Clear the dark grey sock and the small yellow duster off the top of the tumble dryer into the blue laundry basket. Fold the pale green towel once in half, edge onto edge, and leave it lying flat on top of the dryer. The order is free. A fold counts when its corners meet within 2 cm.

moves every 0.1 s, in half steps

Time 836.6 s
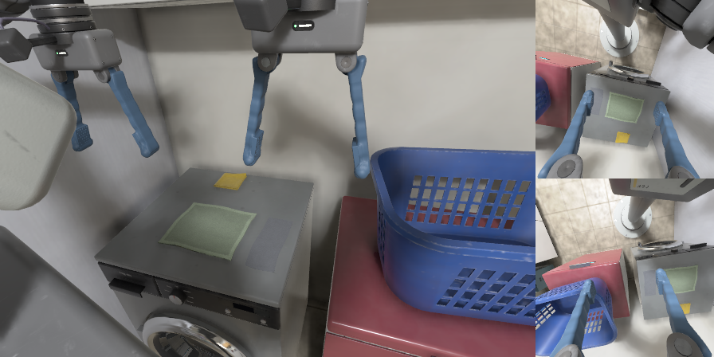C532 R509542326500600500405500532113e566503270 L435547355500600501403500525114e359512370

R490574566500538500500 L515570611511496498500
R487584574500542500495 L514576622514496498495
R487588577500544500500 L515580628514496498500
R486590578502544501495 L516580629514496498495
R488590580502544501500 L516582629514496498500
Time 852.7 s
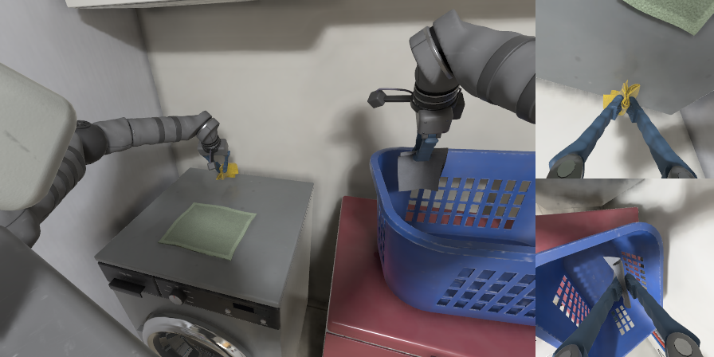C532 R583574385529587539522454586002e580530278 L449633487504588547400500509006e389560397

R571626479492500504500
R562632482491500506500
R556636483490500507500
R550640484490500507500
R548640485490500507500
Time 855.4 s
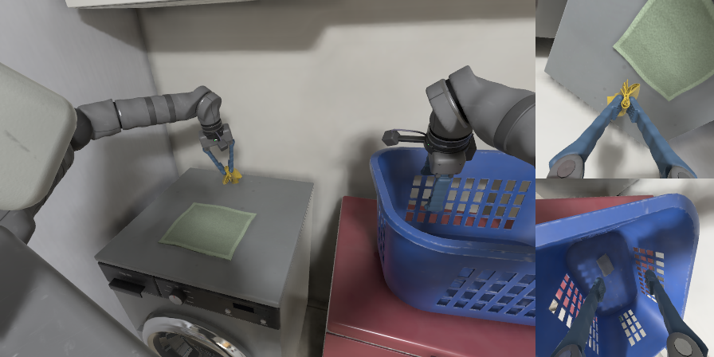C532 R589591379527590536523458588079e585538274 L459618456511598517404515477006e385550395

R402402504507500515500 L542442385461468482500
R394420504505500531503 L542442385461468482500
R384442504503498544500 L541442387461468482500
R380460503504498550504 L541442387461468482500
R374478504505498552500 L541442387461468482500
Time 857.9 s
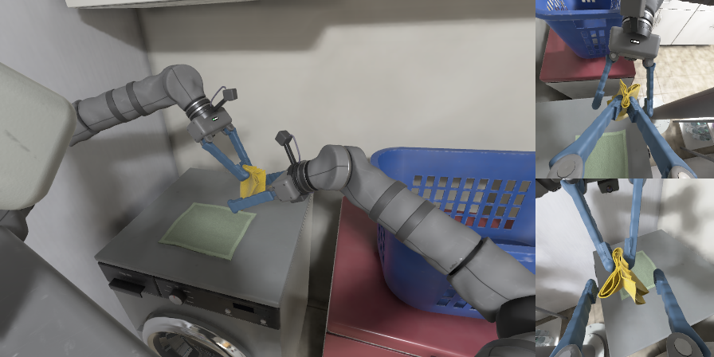C532 R482596390427550546553500585110e577582293 L485583389555577466447500415005e371555392

hold
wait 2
R497502500500500500460
R496502502500500500460
R496502502500500500460
R498502503500500500460
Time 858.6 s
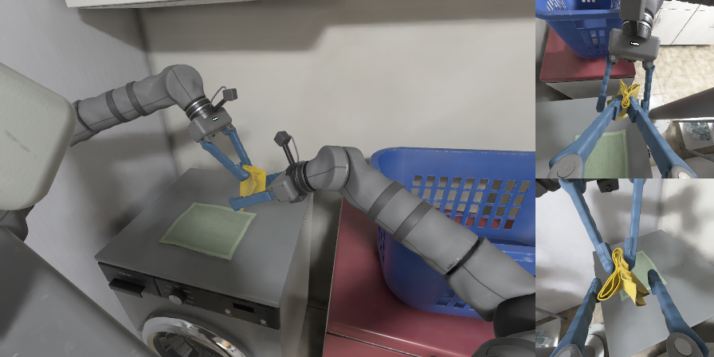C532 R482596390427550546553500585089e576582294 L485583389555577466447500415005e371555392

R499502502500500500460
R500500500500500500460
R500500500500500500460
R500500500500500500460
R500500500500500500460
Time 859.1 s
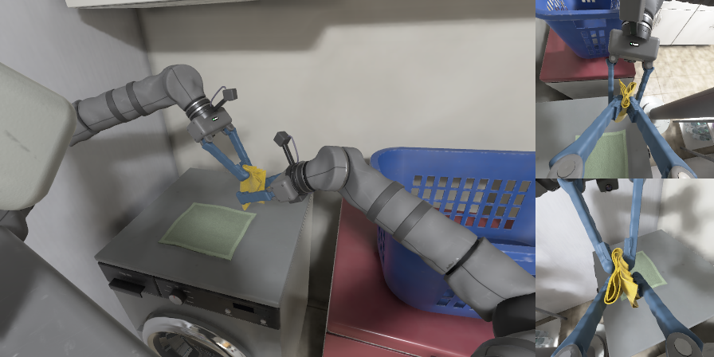C532 R482596391427550546553500585023e576582294 L485583389555577466447500415005e371555392

R500500500500500500490
R500500500500500500492
R500500500500500500493
R500500500500500500491
R500500500500500500490 L500500500500500500525
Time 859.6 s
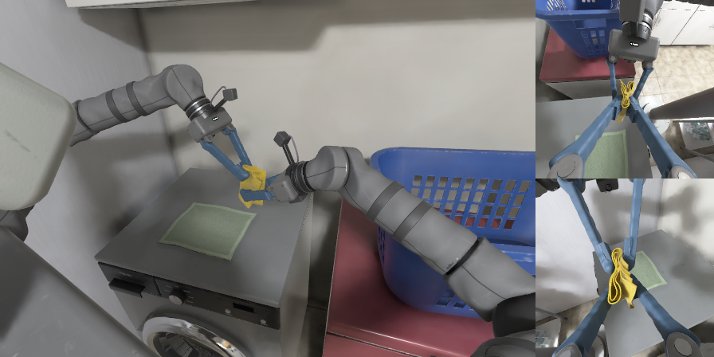C532 R482596391427550546553500585006e576582294 L485583389555577466447500415005e371555392

R500500500500500500495 L499498502
L496494502
hold
hold
hold
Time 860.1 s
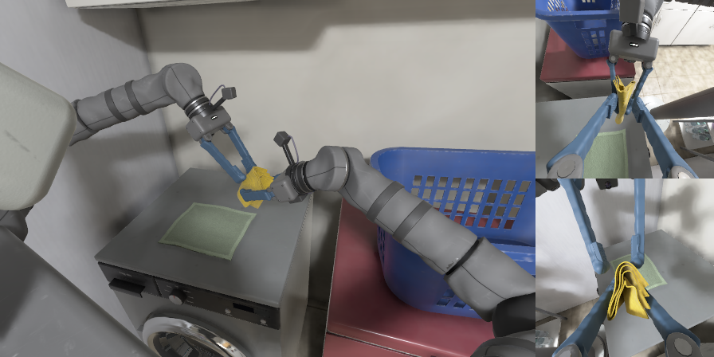C532 R482596391427550546553500585005e576582294 L484582389555577466447500415030e370554392

R503498500
R520488497499504494500 L496496502
R541474494496508488500 L495492504
R572456492493516478500 L490486507
R597440488490520469500 L487482508
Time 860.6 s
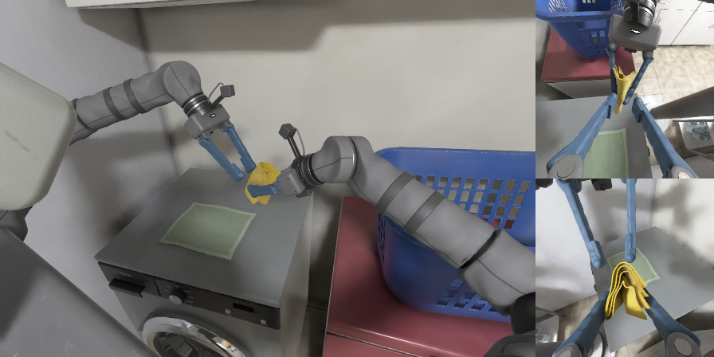C532 R488592390433556548557498582005e578577292 L483581390555576466447500415030e370554392

R615430486488524465500 L486480510
R624424485488526462500 L487480508
R626424484489528460500 L488484506
R629426484487528459500 L491488506
R633430482487528459500 L493492503
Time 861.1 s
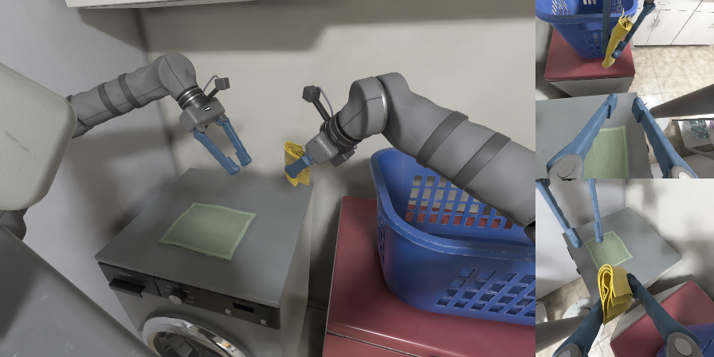C532 R513577387459574553569487572005e583555286 L481578391555576466447500415030e369553391

R636432481487528459500
R639438481489528460500
R640442479489528460500 L500500500
R643452478487528459500
R647462479487528459500
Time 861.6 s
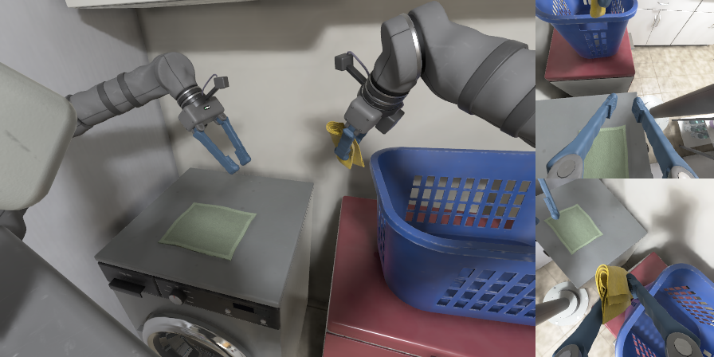C532 R541566383490585551575473560005e583536278 L481577391555576466447500415030e368553391

R650480479487528459500
R649500480489528460500
R643530478489528460500
R632556480488526462500
R616584482488520472500
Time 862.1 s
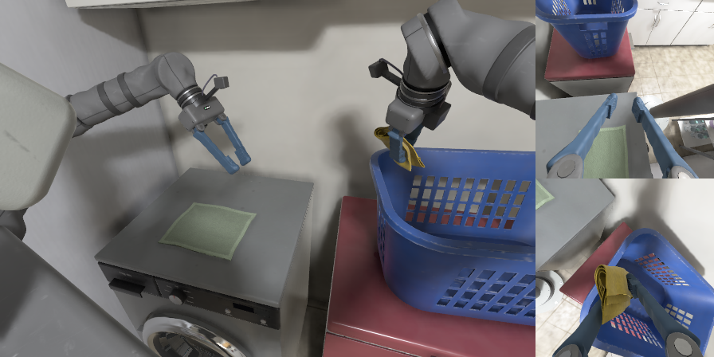C532 R569569379522587543576457548005e582529274 L481577391555576466447500415030e369553391

R602604484488512482500
R586620485489506495500
R574628489490502500500
R563632491491502506500
R557634492491500506500
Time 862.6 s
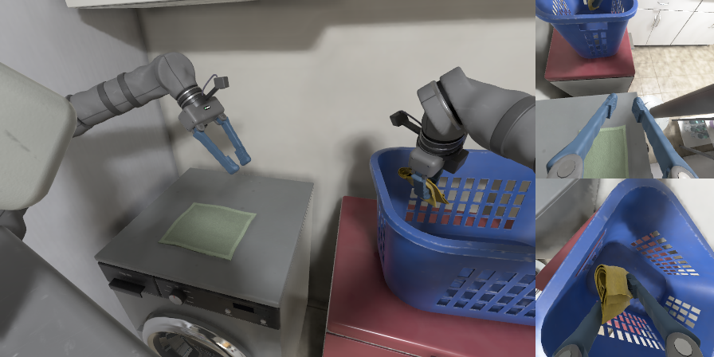C532 R585593377526590536577458549005e586538272 L481577391555576466447500415030e368553391

R553638491491500506500
R549640490491500506500
R547638492493500507500
R545630492493500507540
R537612492494500505540
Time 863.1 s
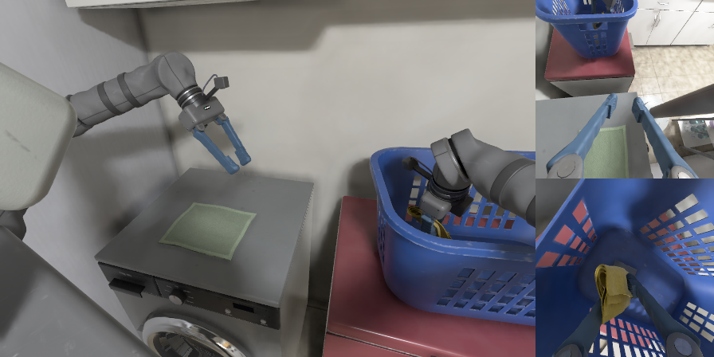C532 R595620375522593530579465551005e589552273 L481577391555577466447500415030e368553391

R529588494495500504540
R518554496496500502540
R508528499499500502540
R503510500500500500523
hold
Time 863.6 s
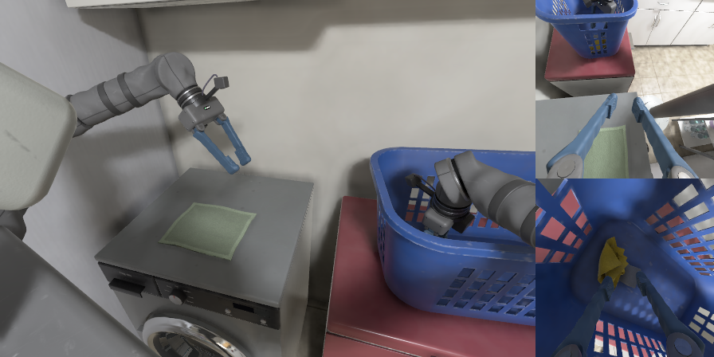C532 R598629375520594528579467552046e589557274 L481577391555577466447500415030e369553391

hold
hold
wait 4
R494476501 L488510504504498505500
R486452502504500498497 L471522506506498512500
R475414504505500496500 L450538511511496520500
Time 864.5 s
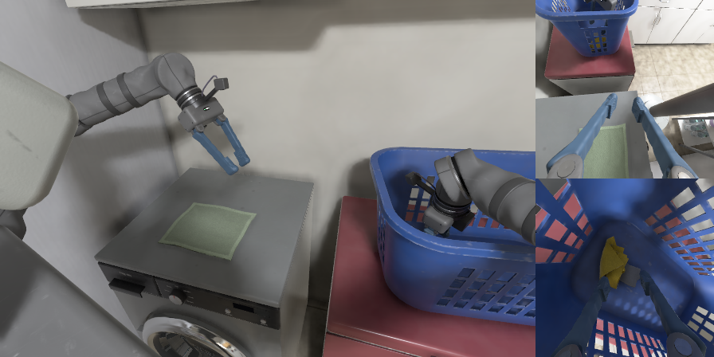C532 R597627375521594529579467552060e589556273 L479579392553578467448500415030e368552391

R467388506506500495495 L432552516513494526500
R463370508507500493500 L420562519516492533500e467484484
R458360507509500494500 L412568521516492536500
R454358506509500494500 L406570522518492537500
R448360507509500494497 L406572522517492539500
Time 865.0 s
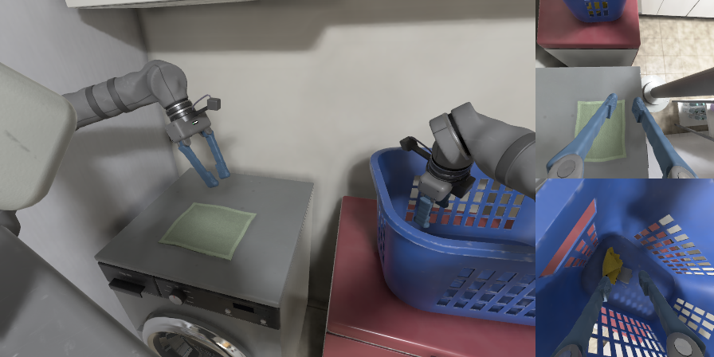C532 R590602376524591534577461550055e588545271 L464590395537590478452498412030e361550388

R437366509509500494500 L406572522517492539500
R426374511508498496500 L406572522518492540500
R409388511503492502500 L406570522519492538500
R388408513499484509496 L405570521519492538500
R372442515497478515500 L405570521518492537500
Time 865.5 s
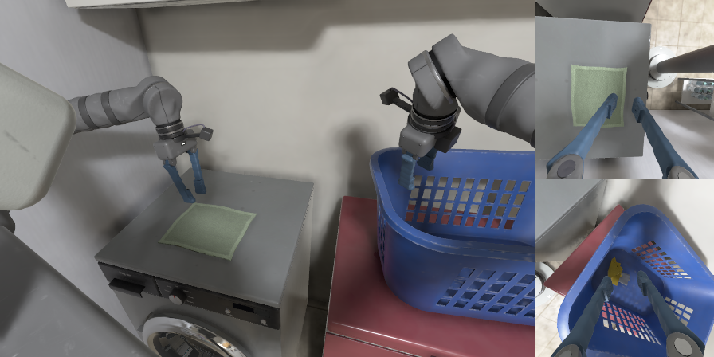C532 R575578378524589539575458550048e583532274 L445605399513599491458497409030e356550385

R358474517494476518500 L406570522517492539500
R354506516494476518500 L406570522517490539500
R352526518494476518496 L406570522518490540500
R354542516494476518500 L406570522519492538500
R358552517496476519500 L410572520519492538500
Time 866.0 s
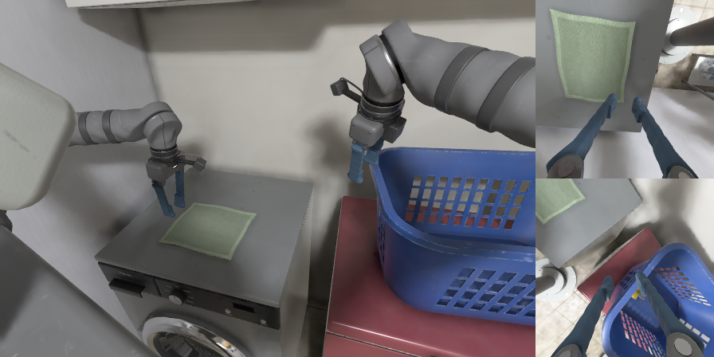C532 R546577381507592538570468564044e578531283 L426619404487599502465498407030e353552384

R361560517496476519500 L418580518516492536500
R364566516495474521496 L428586515514492532500
R366572516493474520500 L445592512511496523500
R368578514494474518500 L460592508
R370580514496476519500 L475584504
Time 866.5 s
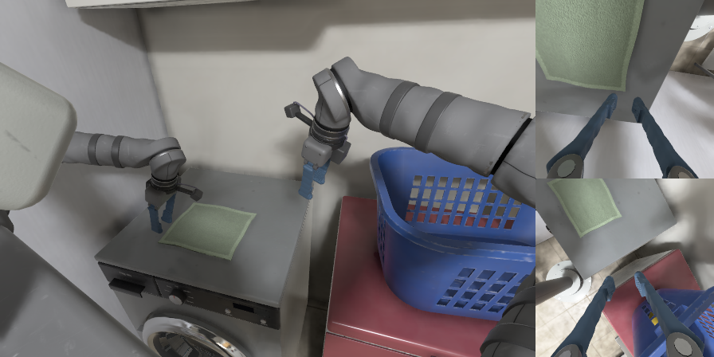C532 R519591384489593534562479576040e574540295 L413636407468594510469500405030e354556385

R370582514496476519496 L486568502502500501500
R373584513496476519500 L494544501
R373584513496476519500
R375584514496476519500
R375584514496476519496
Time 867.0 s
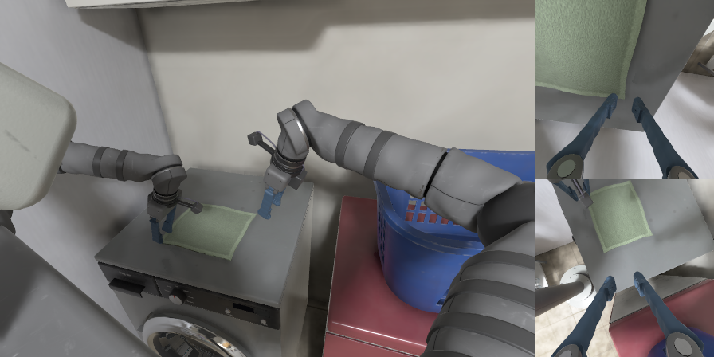C532 R493607387472592528550489586036e567553307 L411645407467594511469500405030e354560385

R375584514496476519500
R374586511496476519500
R381588512496476519500 L500500500
R391594511496478517500
R411604511498482513500
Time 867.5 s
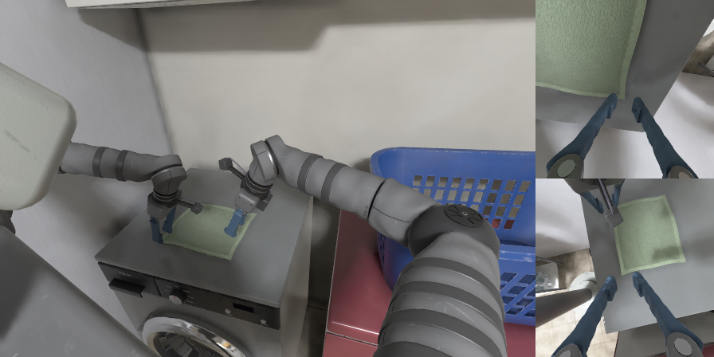C532 R469625390457588519536498593032e555569317 L411645407467594511469500405030e354560385

R431610507499488509500
R458604504
R476586503
R490556500
hold
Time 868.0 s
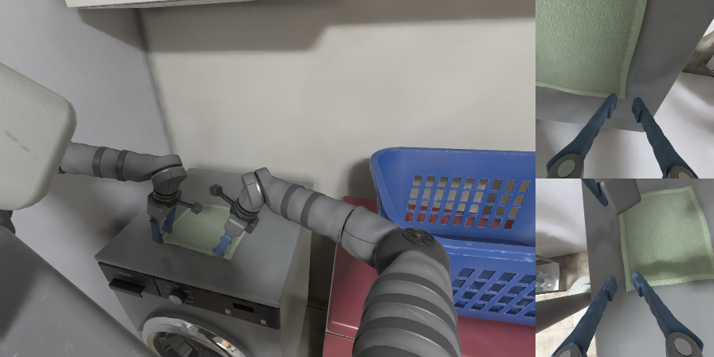C532 R460642391453587515531500595032e548581320 L411645407468594511469500405030e354560385

hold
hold
hold
R500518500 L507518505e514500508
R499536502 L513538509
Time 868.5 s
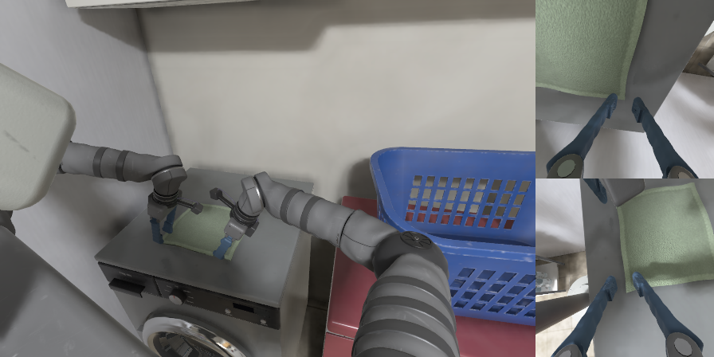C532 R460646391453587516531500595032e548582320 L411646407468594511469500405030e354560385

R499550502 L516550509
R499550502500500500490 L511550505500500500491
R500538500 L506536502
R502524501500500500482 L503522502500500500483
R502512504 L503510507
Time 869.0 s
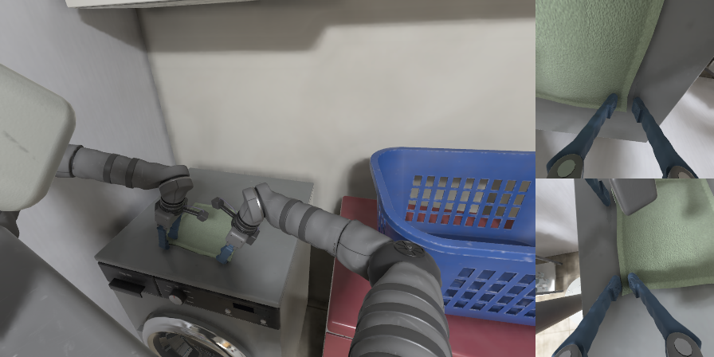C532 R460653391453587516531499595015e547586320 L413653408467594511469500405030e358562387

R503510507500500500494 L501510508500500500479
R504510508 L500510510
R504510508 L501508508
R505512511 L504508512
R505512513498502499495 L504510512498502499495
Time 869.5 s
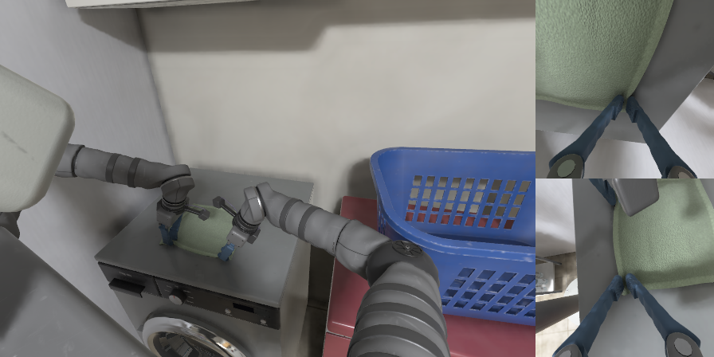C532 R460653392453587516531499595006e546587320 L414653410467594511469501405007e359562388

hold
R504508505 L500506507
R506492512503500500500 L501490513499500502500
R508472523506500499500 L504468522
R514446542512500496500 L512444538
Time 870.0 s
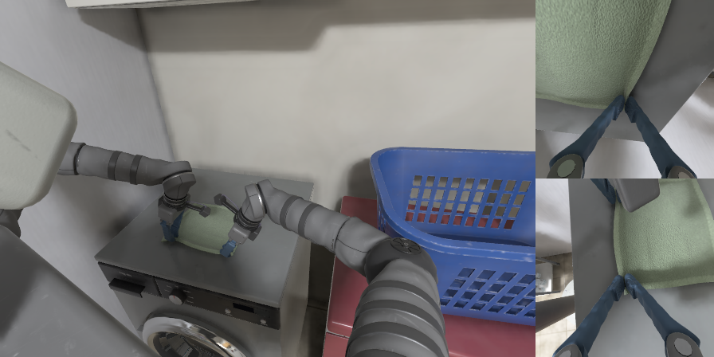C532 R461652395453587517531498595002e546586320 L414652412468594511469500405002e359562388

R518426557515500496500 L518428554
R526426575517500493500 L524428573
R530436585517500493500 L527438583
R530448582516500494500 L527450580
R526462570515500496500 L523462568
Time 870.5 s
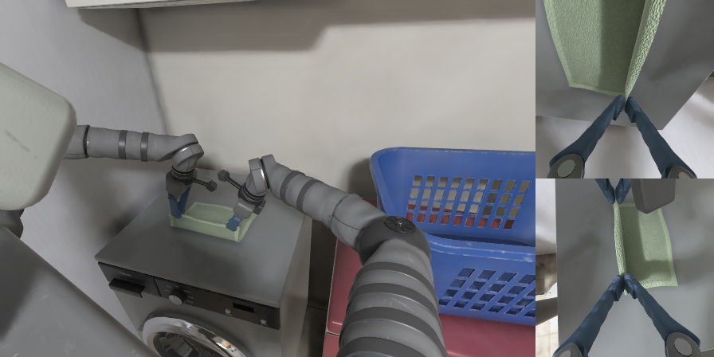C532 R466638410457586527531486594002e543578324 L419639427467594510469499405002e365556390

R516476546 L515476545
hold
hold
hold
hold
hold
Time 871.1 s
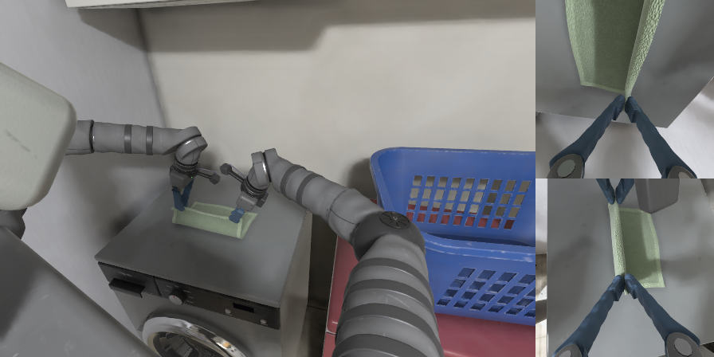C532 R468636414457585530531483594002e541576325 L421637431467594511469500405002e368554391

R506506516504500498500 L506506516
R513512534508500496500 L511514533
R520524555513500495500 L519524553
R525530569516500494500 L524532563
R527538576519500494500 L526540567
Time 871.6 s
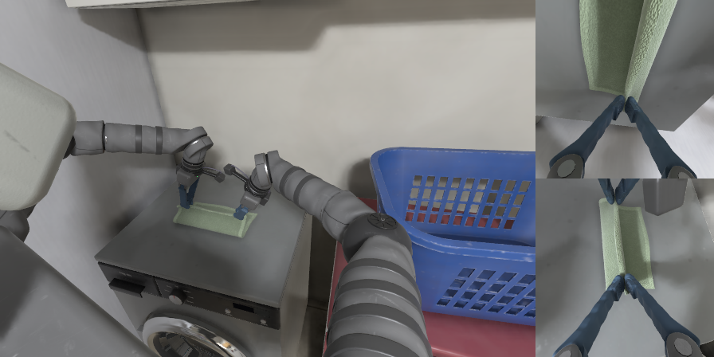C532 R471640423459584535530476592002e537578326 L423640439467594510469499405002e374556393

R527542576519502494500 L526544567
R524540566516502494500 L523542558
R521536554515502496500 L519536550
R513524534 L512524531
R507512517507500497500 L506514516
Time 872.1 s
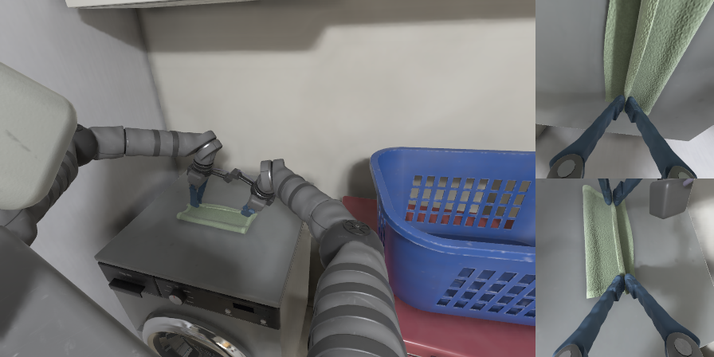C532 R474646434461582543529467590002e529583328 L427647449467594510469499405002e384561396

hold
hold
hold
R500500500
R501504506 L501502506
R504510512 L504508515
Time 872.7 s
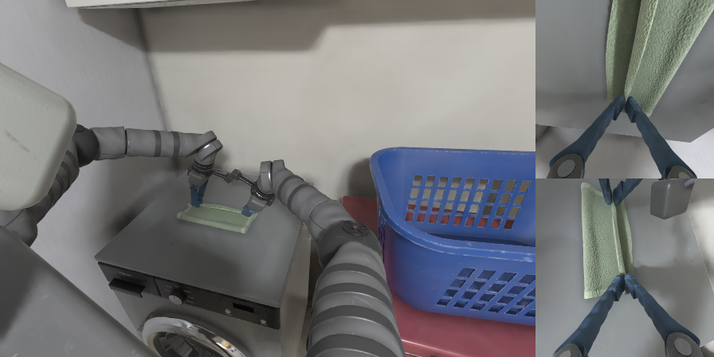C532 R475647435462581544529466589002e528583328 L427648450467594511469500405002e384561396

R506514516500500500516 L507512522500500500515
R506514516 L507514522
R504508515500500500534 L508510520500500500533
R506502516 L507506517
R506496519 L508502520
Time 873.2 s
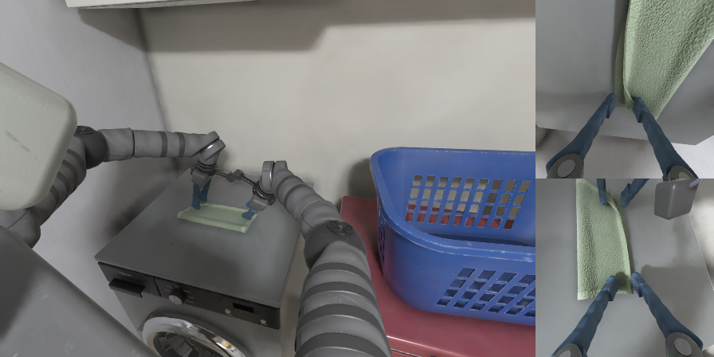C532 R476649438462582543529466589028e523584330 L429650454467594510469499405034e388563397

R508492520 L508500520
R506482516 L508490520
R506468509 L506474512
R506444499 L503448502
R508420489 L502422494
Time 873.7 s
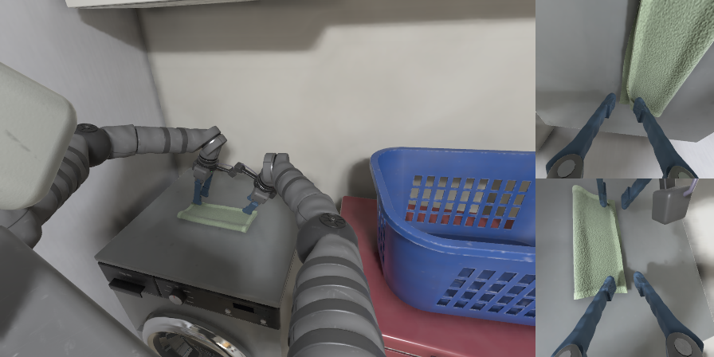C532 R477643440462581544529466589036e520581331 L430645457467594510469500405036e391562397

R514402473 L498402482
R522394459 L494394467
R527396445 L489394453
R529402435 L486402444
R528416436e590460463 L485416445
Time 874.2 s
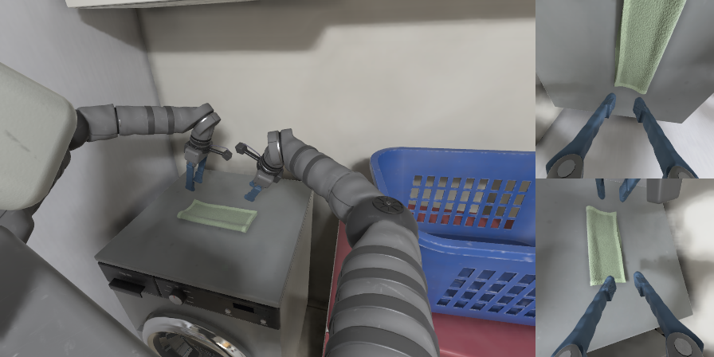C532 R482623431462581544529465589036e538570327 L429625449468594511468500405036e384550395

R524432446 L486432451
R515454462 L491454464
R509474480 L494474481
hold
hold
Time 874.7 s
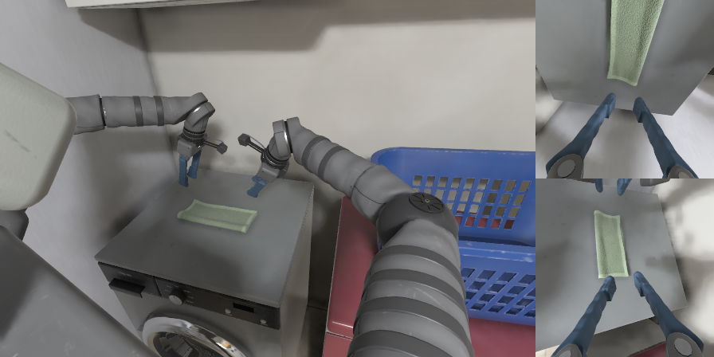C532 R484615425462581544529466589036e547566322 L427618444468594511469500405036e378544393

hold
hold
hold
hold
hold
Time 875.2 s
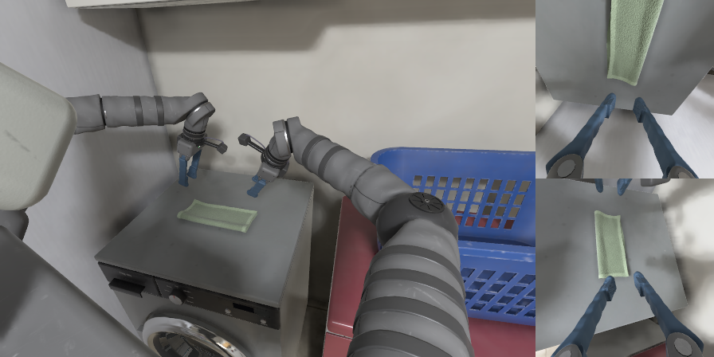C532 R484615425462582544529466589036e547566322 L427618444467594510469500405036e378544393

hold
hold
hold
hold
hold
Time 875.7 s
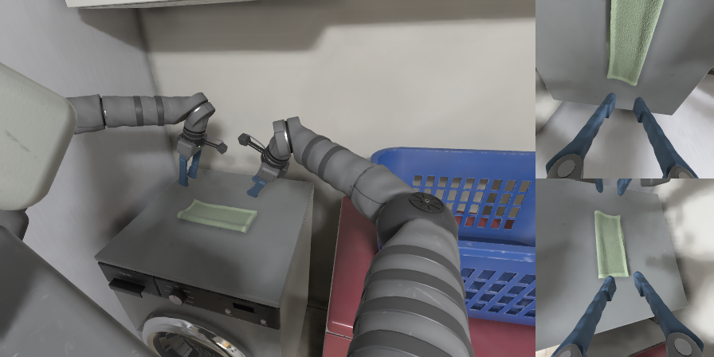C532 R484615425462582544529466589036e547566322 L427618444467594510469500405036e378544393

done
